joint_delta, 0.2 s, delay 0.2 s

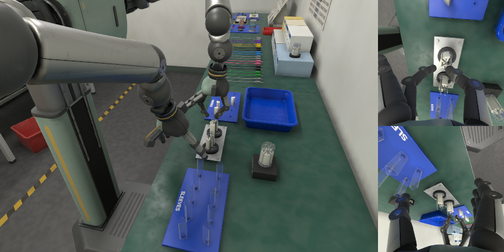R joints 108 52 -125 137 -47 -13 15, 398 -133 104, 17 33 -93, -89 46 0, 126, tips 0 -75 145, 23 74 147, 0 74 147, -23 74 147. L joints 105 17 -115 107 -66 12 -2, 452 55 99, -8 0 -100, 100 0 -8, 18, tips 0 18 144, 23 -102 130, 0 -17 147, -23 -102 130. Torso joints 729. Base. Camera 560 -671 568, -21 79 -58, 97 24 -3

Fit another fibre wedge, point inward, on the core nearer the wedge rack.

Ri500500500m500500500r500500500 L515505512510489514506499t500500500i500499499m500500500r500499499 B500500500
